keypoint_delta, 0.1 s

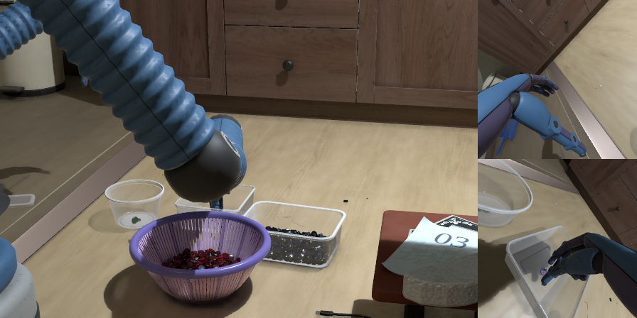R -70 744 1694, 0 100 -1, -6 1 100, 25, tips 15 18 144, 23 58 142, 6 57 142, -9 32 71. L -357 469 1886, 0 100 0, -28 -1 -96, 116, tips 15 27 139, 23 -111 142, 6 -111 142, -11 -112 137. Camera 781, -1 35 94, 100 2 0

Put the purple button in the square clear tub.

R500458500501499495500499504t500500500i500500500m500500500r500500500 L500499500
